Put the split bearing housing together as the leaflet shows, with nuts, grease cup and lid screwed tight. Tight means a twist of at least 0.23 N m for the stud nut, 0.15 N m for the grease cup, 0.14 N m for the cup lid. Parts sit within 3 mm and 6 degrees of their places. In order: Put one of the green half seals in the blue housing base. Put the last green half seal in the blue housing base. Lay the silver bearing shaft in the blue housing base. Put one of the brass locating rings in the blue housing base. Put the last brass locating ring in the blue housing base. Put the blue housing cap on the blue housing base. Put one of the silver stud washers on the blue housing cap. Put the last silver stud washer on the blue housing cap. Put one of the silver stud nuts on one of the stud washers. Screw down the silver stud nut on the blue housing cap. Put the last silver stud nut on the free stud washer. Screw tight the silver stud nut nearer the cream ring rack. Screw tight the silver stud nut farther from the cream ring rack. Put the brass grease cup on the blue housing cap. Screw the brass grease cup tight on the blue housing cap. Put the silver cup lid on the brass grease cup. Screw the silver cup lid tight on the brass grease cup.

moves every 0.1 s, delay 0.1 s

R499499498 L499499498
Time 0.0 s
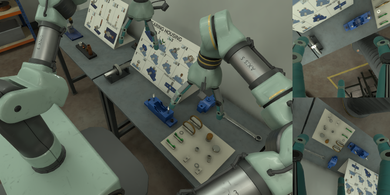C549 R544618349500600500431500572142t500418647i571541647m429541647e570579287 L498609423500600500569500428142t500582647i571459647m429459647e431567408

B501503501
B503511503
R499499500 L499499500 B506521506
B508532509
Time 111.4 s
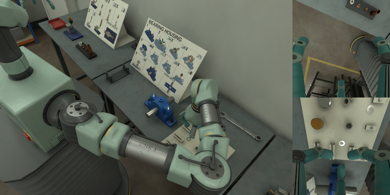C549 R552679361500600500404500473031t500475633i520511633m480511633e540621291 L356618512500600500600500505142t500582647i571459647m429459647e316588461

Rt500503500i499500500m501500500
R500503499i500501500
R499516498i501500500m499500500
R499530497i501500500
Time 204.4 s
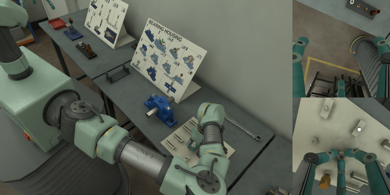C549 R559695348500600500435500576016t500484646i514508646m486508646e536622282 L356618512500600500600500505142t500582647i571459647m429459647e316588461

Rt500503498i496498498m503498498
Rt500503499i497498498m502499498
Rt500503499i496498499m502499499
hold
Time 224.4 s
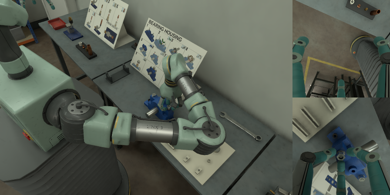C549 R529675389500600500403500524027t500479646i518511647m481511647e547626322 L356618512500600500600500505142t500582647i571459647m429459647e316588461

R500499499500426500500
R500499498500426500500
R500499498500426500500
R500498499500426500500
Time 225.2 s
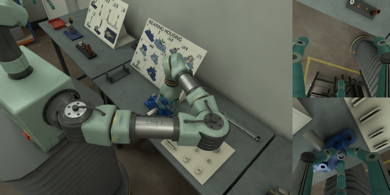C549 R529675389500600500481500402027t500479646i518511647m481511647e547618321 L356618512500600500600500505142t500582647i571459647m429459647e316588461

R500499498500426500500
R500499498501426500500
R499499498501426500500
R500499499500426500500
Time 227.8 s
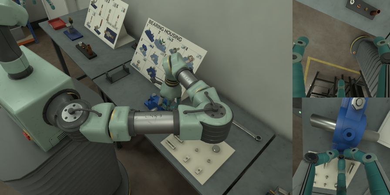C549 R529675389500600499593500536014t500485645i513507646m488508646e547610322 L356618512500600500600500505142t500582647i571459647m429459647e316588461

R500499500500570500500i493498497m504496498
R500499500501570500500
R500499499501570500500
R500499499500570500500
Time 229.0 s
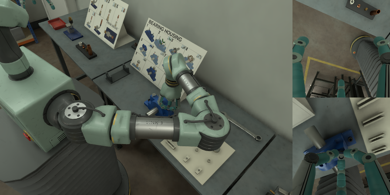C549 R529675389499600500465500406013t500485646i513507646m487508646e547619321 L356618512500600500600500505142t500582647i571459647m429459647e316588461

R499499499500570500500
R499499499500570500500
R500499499500571500500
R500499499500571500500
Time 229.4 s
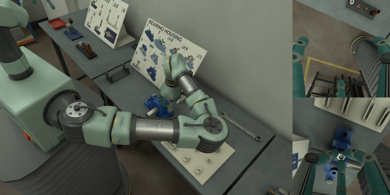C549 R529675389500600501406500466013t500485646i513507646m487507646e547624321 L356618512500600500600500505142t500582647i571459647m429459647e316588461

R500499499500571500500
R500500499500570500500
R499499499500570500500
R499499500500570500500
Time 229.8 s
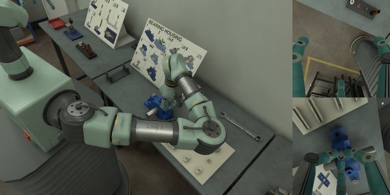C549 R529675389500600501409500542013t500485646i513507646m487507646e547628322 L356618512500600500600500505142t500582647i571459647m429459647e316588461

R499499500500570500500
R500499499500570500500
R500499499500570500500
R500499499500559500500
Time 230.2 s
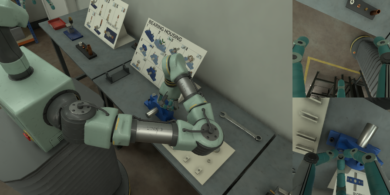C549 R529676390501600500455500589013t500485646i512507645m487507646e546632323 L356618512500600500600500505142t500582647i571459647m429459647e316588461

R500499499500539500500
hold
hold
hold
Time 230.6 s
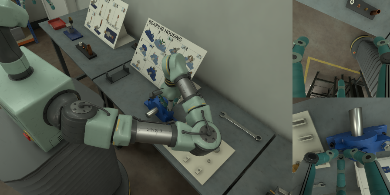C549 R529676390501600500506500600013t500485646i512507645m487507646e546635324 L356618512500600500600500505142t500582647i571459647m429459647e316588461

hold
Rt500503499i496499499m503498499
R500499498500499500500t500501500i499500500m501499500
Rt500499500i501500500m499500500
R500499498500497500500t500498500i502501500m498501500
R500499499500493500500t500496500i503502500m497501500
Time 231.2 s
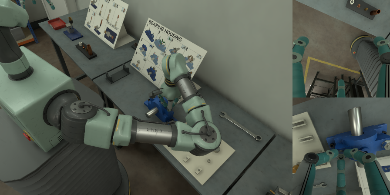C549 R529675390501600500506500600016t500484646i513507646m486507646e546635324 L356618512500600500600500505142t500582647i571459647m429459647e316588461

R500499499500485500500t500496500m497502500
R500499499500467500500i503502500m497502500
R500499499500450500500t500498500i503502500
R499498499500436500500m498502500
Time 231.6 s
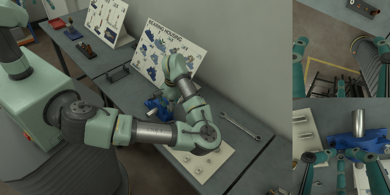C549 R529676390501600499491501600022t500480646i516509646m483509646e546634324 L356618512500600500600500505142t500582647i571459647m429459647e316588461

R499499499500430501500
R499498499500428501500
R500498498500428501500
R501498498501428500500
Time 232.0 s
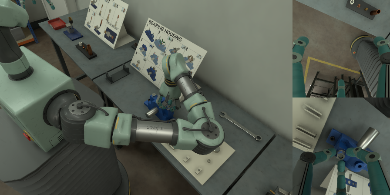C549 R529675390500600500428500569026t500479646i518510646m482511646e547629323 L356618512500600500600500505142t500582647i571459647m429459647e316588461

R501499498501427500500
R500499499501427500500
R500499499500427500500
R500499499500428500500
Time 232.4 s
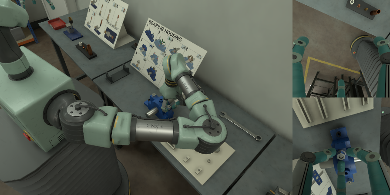C549 R529675390500600500401500486027t500479646i518510646m481511646e547624322 L356618512500600500600500505142t500582647i571459647m429459647e316588461

R500499499500428500500
R500499499500427500500
R500499498500427500500
R500499498500427500500
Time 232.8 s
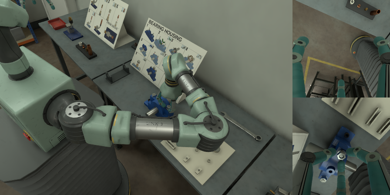C549 R529675390500600500441500420027t500479646i518510646m481511646e547620322 L356618512500600500600500505142t500582647i571459647m429459647e316588461

R500499498500427500500
R500499498500427500500
R500499498500427500500
R500499499501427500500
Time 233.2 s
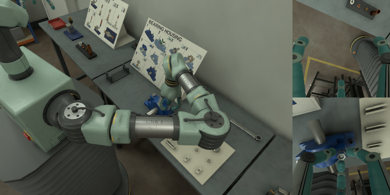C549 R529675389500600500517500401027t500479646i518511646m481511646e547616321 L356618512500600500600500505142t500582647i571459647m429459647e316588461

R499499499500427501500
R499499499500427500500
R499499499500428500500
R499499499500428500500
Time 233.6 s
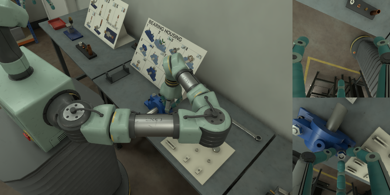C549 R529675389500600499582500443027t500479646i518511646m481511646e547613322 L356618512500600500600500505142t500582647i571459647m429459647e316588461

R500498499500428500500
R500498499500427500500
R500498498500431500500
R499499498500449500500
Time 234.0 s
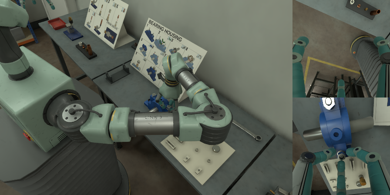C549 R529675389500600500598500519027t500479646i518511646m481511646e547610322 L356618512500600500600500505142t500582647i571459647m429459647e316588461

R499499498500471501500
hold
hold
R500499499500499500500
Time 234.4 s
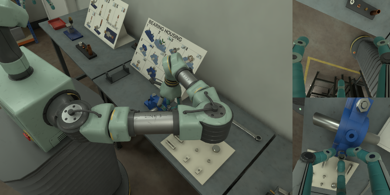C549 R529675389500600500586500551027t500479646i518511646m481511646e547609322 L356618512500600500600500505142t500582647i571459647m429459647e316588461

hold
R500499499
Rt500504500i497498500m503498500
hold
Rt500504500m503498500
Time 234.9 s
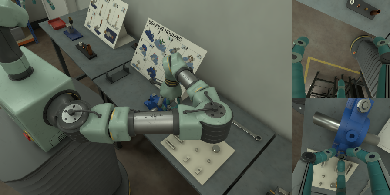C549 R529675389500600499586500552022t500482646i516509646m483510646e547609322 L356618512500600500600500505142t500582647i571459647m429459647e316588461

Rt500503500i497498500m504498500
Rt500502499i497498499m504498499
Rt500501500i498499500m502499500
Rt500501500i498499499m502499499
Rt500504499i494497498m506496497
Rt500504498i494497497
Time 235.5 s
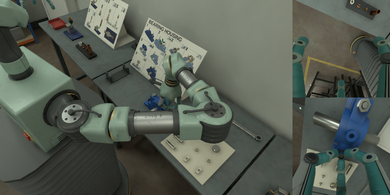C549 R529675389500600499586500552015t500485646i513508646m486508646e547609322 L356618512500600500600500505142t500582647i571459647m429459647e316588461

Rt500503499i495498498m505497498
R500499499500512500500i496498498
R500499499500534500500
R500499499500555500500
R500499499500568500500
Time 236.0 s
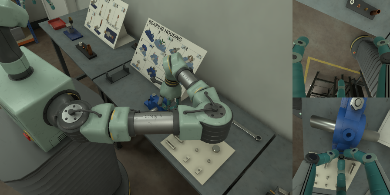C549 R529675390500600499596500526014t500486646i513507646m487508646e547610322 L356618512500600500600500505142t500582647i571459647m429459647e316588461

R500499499500573500500
R500499499500574500500t500503498i494498497m506496497e501507500
R500499499500574499500
R500499499500575499500m505496497
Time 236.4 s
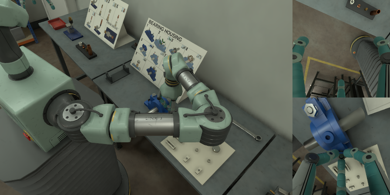C549 R529675390499600499591500458014t500486646i513507646m487508646e547612322 L356618512500600500600500505142t500582647i571459647m429459647e316588461

R500499499500575500500i494499498
R500499499500575500500
R500498499500575500500
R500498499500574500500
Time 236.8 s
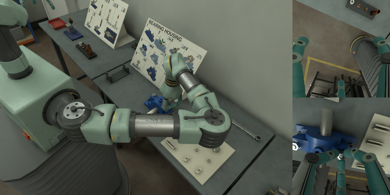C549 R529675390499600500521500402013t500486645i513507646m487508646e547616322 L356618512500600500600500505142t500582647i571459647m429459647e316588461

R499499499500574500500
R499499499500574499500
R499499499500575499500t500503499
R499499499500575500500
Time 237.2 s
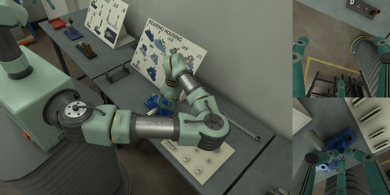C549 R529675390500600500444500417014t500486645i513507646m487508646e547620322 L356618512500600500600500505142t500582647i571459647m429459647e316588461

R499499499500575500500
R500498499500575500500i493499497m504496498
R500498499500575500500
R500498499500574500500
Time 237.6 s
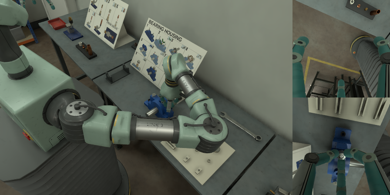C549 R529675389500600500401500485014t500486646i513507646m487508646e547624322 L356618512500600500600500505142t500582647i571459647m429459647e316588461

R499499500500574500500
R499499500500574500500
R500499500500575500500
R500499499500575500500
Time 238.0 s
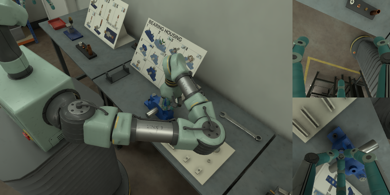C549 R529675390500600500421500562013t500485646i513507646m487507646e547629323 L356618512500600500600500505142t500582647i571459647m429459647e316588461

R500499499500575500500
R500499499500575500500
R499499499500562500500
R499499499500541500500
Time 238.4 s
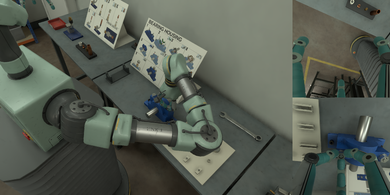C549 R529676390500600500481500598013t500485646i513507646m487507646e546633323 L356618512500600500600500505142t500582647i571459647m429459647e316588461

hold
R500498499i496498498m503497498
hold
Rm504497498
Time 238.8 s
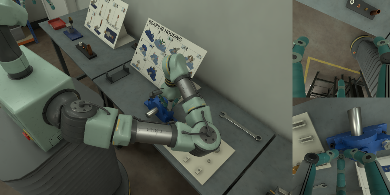C549 R529676390500600500507500600014t500485646i512507645m487507646e546635324 L356618512500600500600500505142t500582647i571459647m429459647e316588461

Rt500503499i498499499m503498498
hold
hold
Rm503498499
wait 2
Rt500502499i499499499m501499499
R501499499500499500500t500501500i500499500m500500499
Rt500498500i501501500m499501500
R500498499500497500500t500497500i502502500m497501500
R500499499500493500500t500496500i503502500m496502500
R499499499500485500500i503502500
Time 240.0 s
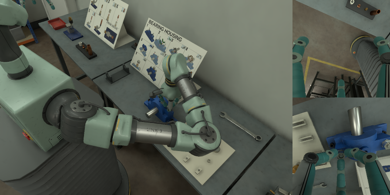C549 R529675390500600500506500600017t500483646i514508646m485507646e546635324 L356618512500600500600500505142t500582647i571459647m429459647e316588461

R499499498500467500500t500497500m498502500
R500499498500448500500i502501501
R500499498500434500500i502501501m499502501
R500499499501428500500t500499500
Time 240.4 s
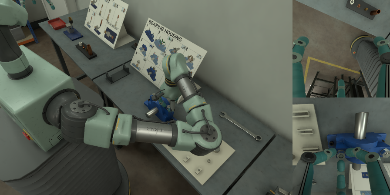C549 R529675390500600500468500595025t500479646i518510646m482510646e546632323 L356618512500600500600500505142t500582647i571459647m429459647e316588461

R500499499501426500500
R501500499500425500500
R501500499500424500500
R501499499500424500500
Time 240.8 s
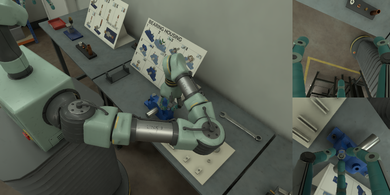C549 R529675390500600500409500542027t500478646i519510647m482511647e547627322 L356618512500600500600500505142t500582647i571459647m429459647e316588461

R500499499500424500500
R500498499500425500500
R499498499500425500500
R499498499500425500500
